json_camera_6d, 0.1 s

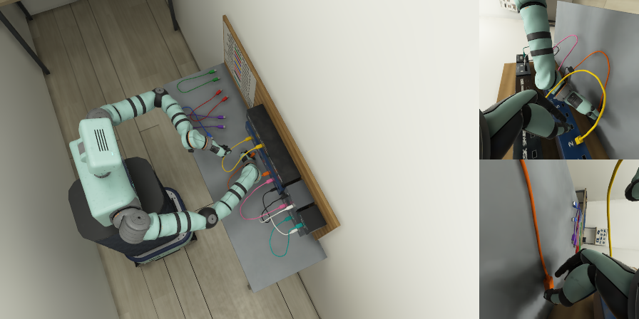R 57 -17 1827, 45 -18 87, -72 -65 23, 15, tips 13 20 105, 13 59 106, 5 37 62. L -58 -52 1672, 48 -23 85, -72 -66 23, 0, tips 13 -32 105, 14 -47 106, 5 -37 62. Base. Camera 2576, 2 -35 -94
{"right": {"position": [0.057, -0.017, 1.827], "rotation": [-0.527, 0.734, 0.428, -0.720, -0.653, 0.234], "gripper": 0.015, "thumb": [0.013, 0.020, 0.105], "index": [0.013, 0.059, 0.106], "middle": [0.005, 0.037, 0.062]}, "left": {"position": [-0.058, -0.052, 1.672], "rotation": [-0.508, 0.716, 0.479, -0.716, -0.660, 0.227], "gripper": 0.000, "thumb": [0.013, -0.032, 0.105], "index": [0.014, -0.047, 0.106], "middle": [0.005, -0.037, 0.062]}, "base": [0.000, 0.000, 0.000]}

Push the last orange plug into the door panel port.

{"right": {"position": [0.060, -0.017, 1.838], "rotation": [-0.520, 0.740, 0.426, -0.729, -0.645, 0.231], "gripper": 0.007, "thumb": [0.013, 0.025, 0.105], "index": [0.013, 0.053, 0.105], "middle": [0.005, 0.037, 0.062]}, "left": {"position": [-0.058, -0.052, 1.672], "rotation": [-0.508, 0.716, 0.479, -0.716, -0.660, 0.227], "gripper": 0.000, "thumb": [0.013, -0.032, 0.105], "index": [0.014, -0.047, 0.106], "middle": [0.005, -0.037, 0.063]}, "base": [0.000, 0.000, 0.000]}
